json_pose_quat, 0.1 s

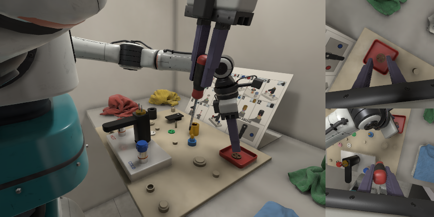R 395 -112 303, 0 21 -98, 0 -98 -21, 29. L 573 -110 62, 17 -20 -96, -78 -62 0, 39. Base. Camera 117 -397 382, 49 79 -36, 85 -53 -2
{"right": {"position": [0.395, -0.112, 0.303], "rotation": [0.107, -0.994, -0.001, 0.001], "gripper": 0.029}, "left": {"position": [0.573, -0.110, 0.062], "rotation": [0.056, 0.892, -0.432, 0.120], "gripper": 0.039}, "base": [0.000, 0.000, 0.000]}

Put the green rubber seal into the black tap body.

{"right": {"gripper": 0.000}, "left": {"position": [0.571, -0.096, 0.084], "rotation": [0.051, 0.886, -0.448, 0.107]}}
